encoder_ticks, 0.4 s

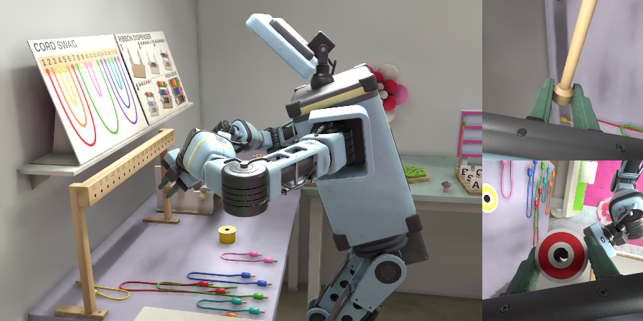R joints 70 37 -53 113 -69 52 -156, 412 6 235, -13 95 -29, -36 23 90, 57. L joints 102 63 -80 127 -120 62 -43, 514 217 219, 61 -28 -75, -69 27 -67, 24. Torso joints 457. Base. Camera 55 1424 685, 18 -94 -29, -98 -19 -2
2840,2470,1446,3332,1262,2635,277,57,3209,2764,1133,3488,684,2756,1562,24,457,0,0,2048

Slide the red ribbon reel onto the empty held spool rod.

2875,2380,1414,3254,1220,2627,292,47,3209,2764,1133,3489,684,2756,1562,0,457,0,0,2048
